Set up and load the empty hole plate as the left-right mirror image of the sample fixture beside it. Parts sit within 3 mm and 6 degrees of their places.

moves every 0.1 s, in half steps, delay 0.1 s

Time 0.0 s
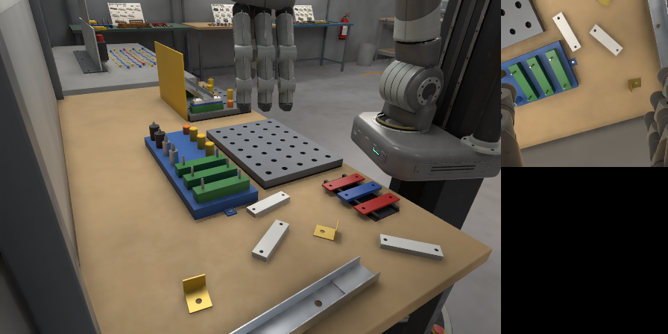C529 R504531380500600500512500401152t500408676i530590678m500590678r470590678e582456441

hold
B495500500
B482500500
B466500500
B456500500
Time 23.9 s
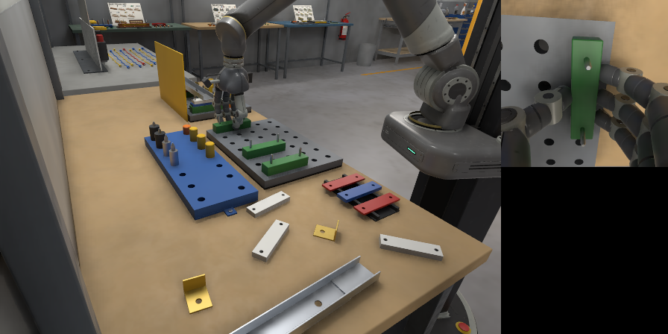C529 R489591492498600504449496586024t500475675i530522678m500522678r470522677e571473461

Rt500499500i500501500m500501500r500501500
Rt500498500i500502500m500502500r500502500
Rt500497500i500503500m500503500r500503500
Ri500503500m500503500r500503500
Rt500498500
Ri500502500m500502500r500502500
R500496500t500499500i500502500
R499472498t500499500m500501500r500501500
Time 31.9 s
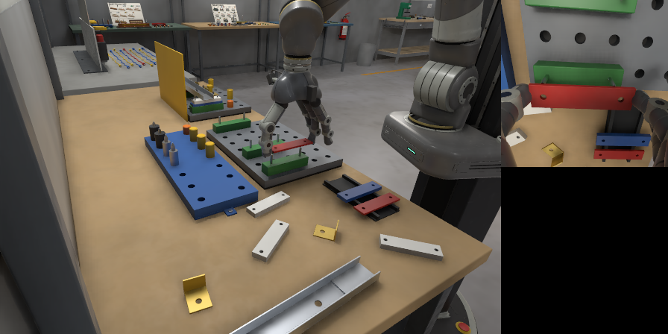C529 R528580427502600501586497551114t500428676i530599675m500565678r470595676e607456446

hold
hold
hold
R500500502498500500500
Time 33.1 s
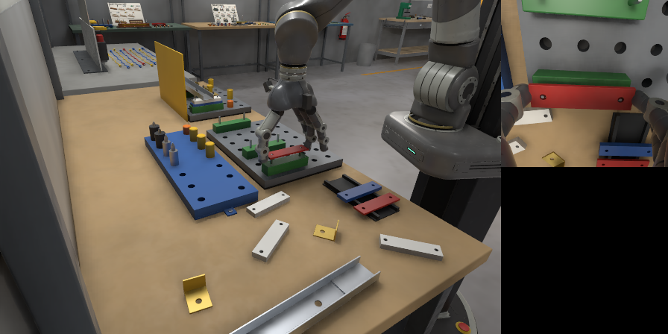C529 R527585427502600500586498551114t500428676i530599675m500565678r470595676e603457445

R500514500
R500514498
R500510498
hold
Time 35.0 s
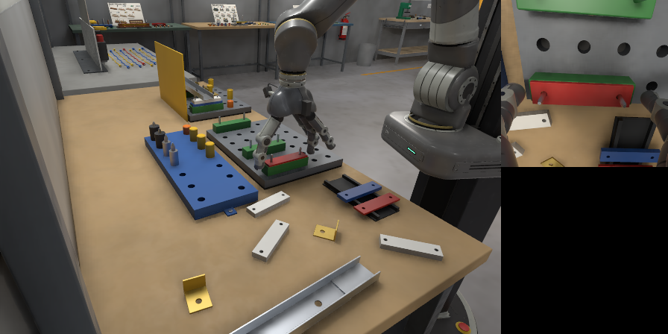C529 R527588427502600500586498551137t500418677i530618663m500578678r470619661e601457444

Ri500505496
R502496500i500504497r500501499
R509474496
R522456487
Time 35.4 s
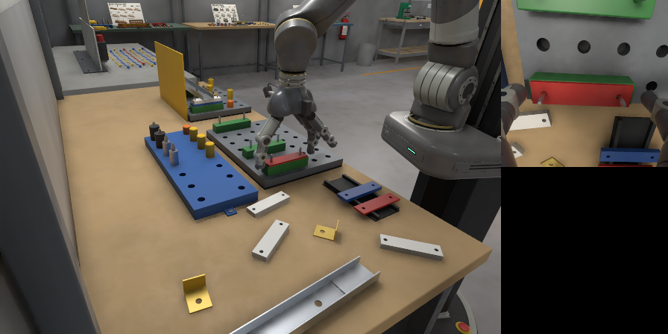C529 R527588427502600500586498551135t500420676i530624658m500578678r470624657e601457444

R548472467
R573500448
R583514440
R585516439
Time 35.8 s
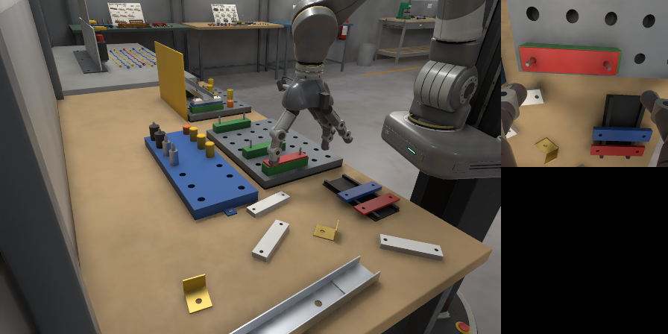C529 R537582420502600500586498551135t500420676i530624658m500578678r470625657e611455446

R584516443
R579516448
R551510468500500498500
R520502486
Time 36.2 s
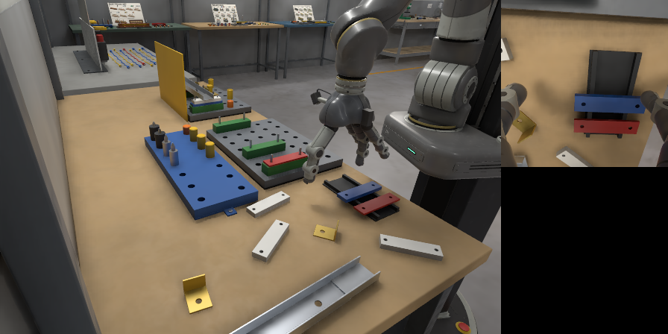C529 R556586407502600501586498551135t500420676i530624658m500578678r470625657e618453448

R505502495
R507502496
R507502496
R507500496
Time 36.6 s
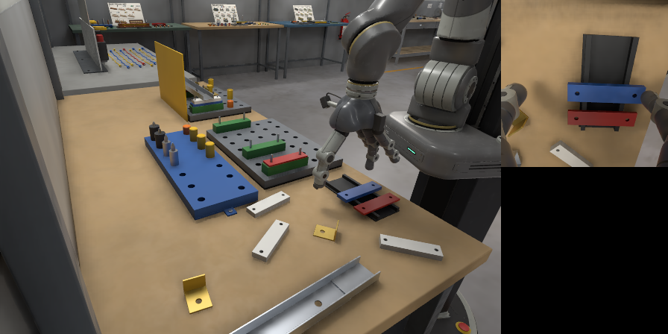C529 R559587405502600501586498551135t500420676i530624658m500578678r470625657e619453447

R508502494
R508502494
R507502496
R507500496
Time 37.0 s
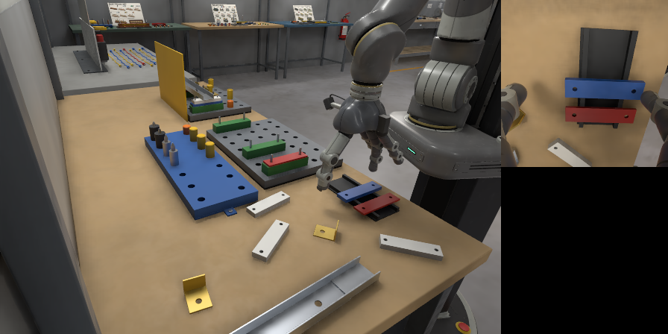C529 R561587404502600501586498551135t500420676i530624658m500578678r470625657e619453447

R508500494
R508502494
R507504496e506500491
R507502496e509500490
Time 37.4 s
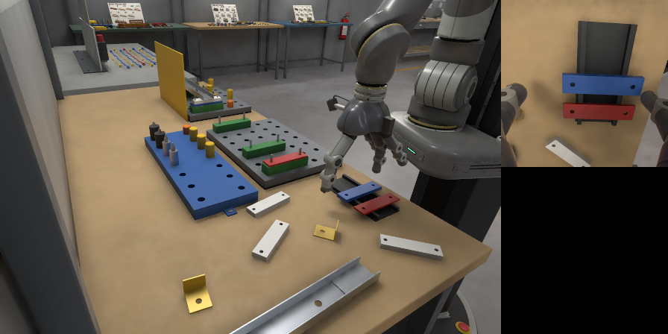C529 R562587402502600501586498551135t500420676i530624658m500578678r470625657e620453447

R508502492e511500488
R508502492e511500490
R510500492e511500490
R510500494e510500492
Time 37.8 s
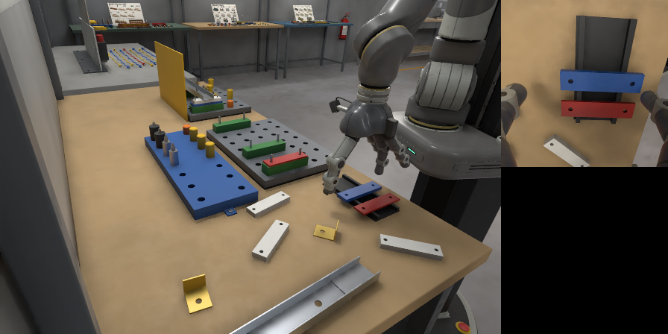C529 R564588401502600501586498551135t500420676i530624658m500578678r470625657e621453445

R510502494e508500492
R508502494e506500493
R507502496e506500493
R509502496e508500494
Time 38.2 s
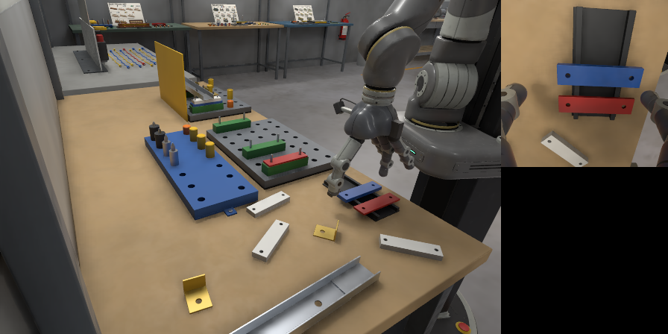C529 R566588400502600501586498551135t500420676i530624658m500578678r470625657e623453444

R513502491e513500491
R517504488e516502487
R519504488e517502488
R519502490e517500488
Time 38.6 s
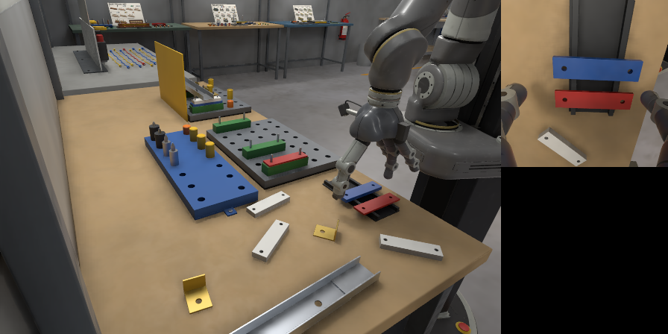C529 R569589398502600501586498551135t500420676i530624658m500578678r470625657e625453442

R519502488e517500490
R519504488e515502489
R519506488e513502489
R517506488
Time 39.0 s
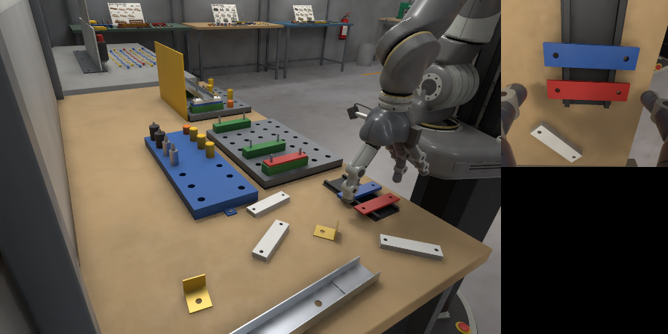C529 R573590395502600501586498551135t500420676i530624658m500578678r470625657e629454439

R512504493
hold
hold
hold
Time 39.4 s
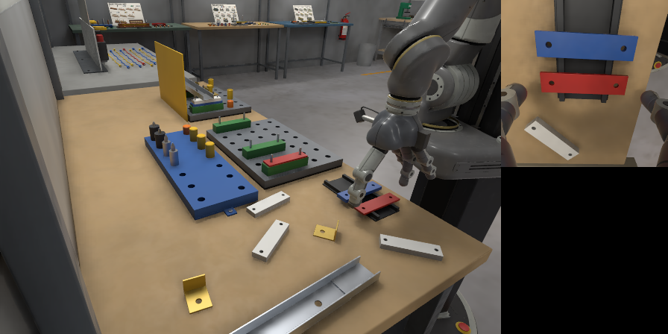C529 R575591394502600501586498551135t500420676i530624658m500578678r470625657e630454438

hold
hold
R502516500
R502536500
R500540500
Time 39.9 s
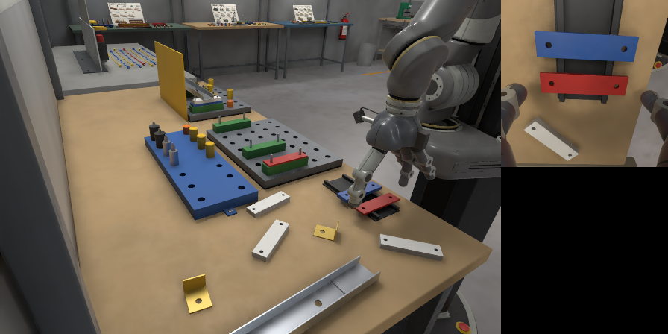C529 R575591394502600500586498551135t500420676i530624658m500578678r470625657e631454436

R498532501
R499516504500500502500
R500504500
hold
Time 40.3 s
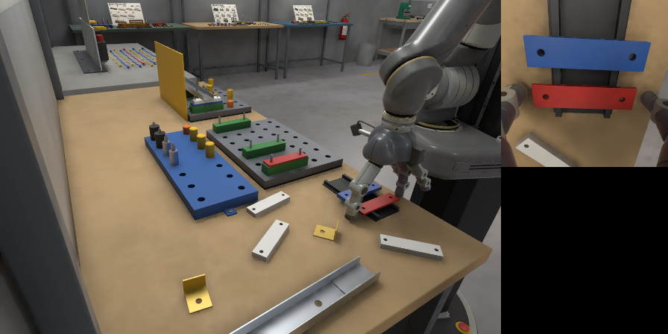C529 R575599394502600501586498550135t500420676i530624658m500578678r470625657e632457426

hold
R500500502t500503500m500497500
Rt500511500m500489500
Rm500489500
Rt500509500m500490500
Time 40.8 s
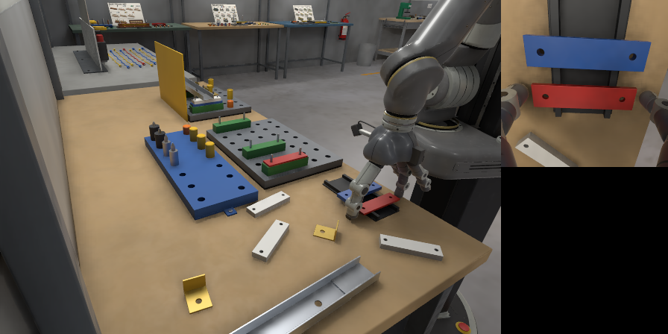C529 R575599394502600501586498551127t500424677i530624658m500574678r470625657e632457426

Rt500503500m500501500
Rt500499501i500499500m500491501r500498502
Rt500505501i500496503m500481501r500493506
Rt500512502i500493506m500472501r500493506
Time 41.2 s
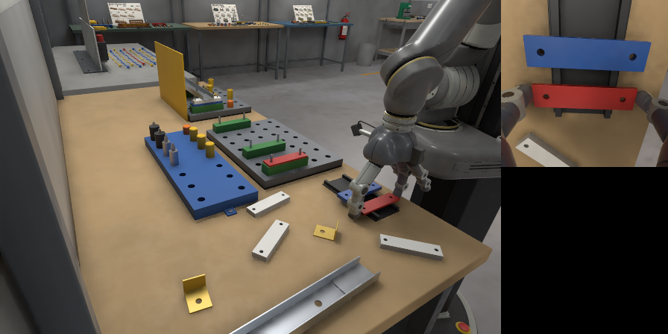C529 R575599394502600501586498551118t500428677i530623659m500569678r470624657e632457427

Rt500514502i500493505m500478500r500492506
R500496500t500520501i500495504m500475499r500492506
R498468501i500495503r500492506
R488438507i500493504m500475499r500492505
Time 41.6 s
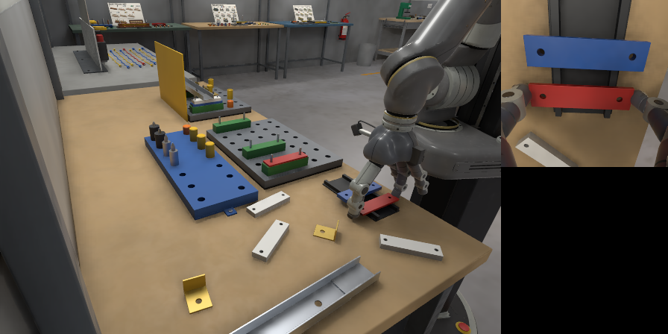C529 R575599394501600501586498551114t500427677i530613667m500564679r470615665e632457427

R466434529500500498500t500518501i500495503m500473499r500492505
R458456535t500517501i500493504r500492505
R477482519502500499500i500493504r500492505
hold
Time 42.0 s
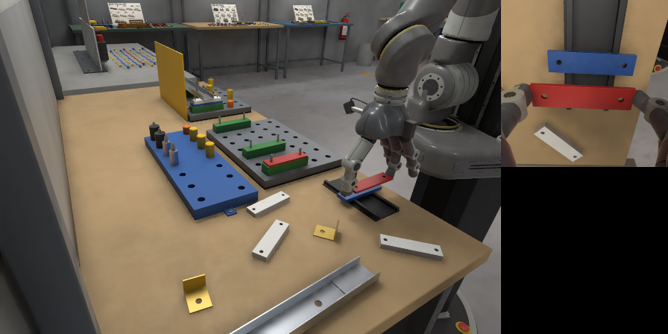C529 R569587399502600500586498551114t500429677i530606671m500566678r470605671e626453445

Ri500495502r500496502
hold
R495496503500498500500t500516501i500497501r500498501
R484482513500484500500i500496501r500498501
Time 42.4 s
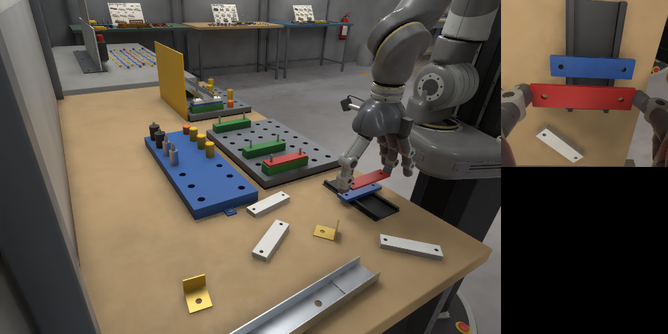C529 R569586399502600501586497551114t500429676i530598675m500566678r470599675e627453445

R470470528500472500500e465498567
R449472547500480500500e483500537
R434476558500490500500e500500498
R431484561
